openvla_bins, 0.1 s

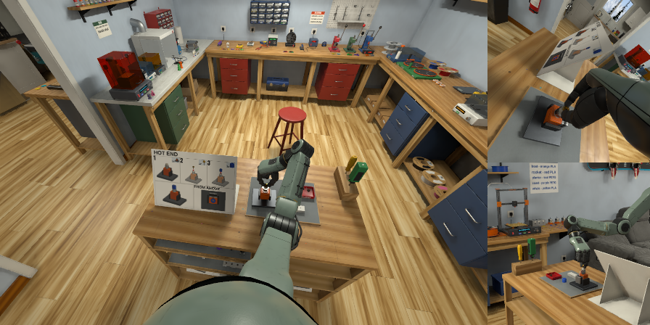R 109 104 922, 0 71 71, -96 -20 20, 1, tips 19 41 148, 22 70 150, 8 53 82, -13 48 72. Base. Camera 865, 0 -70 -71

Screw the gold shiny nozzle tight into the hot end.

128 128 128 129 149 149 0 128 128 128 128 128 128 128 128 128 128 128 127 128 128 128
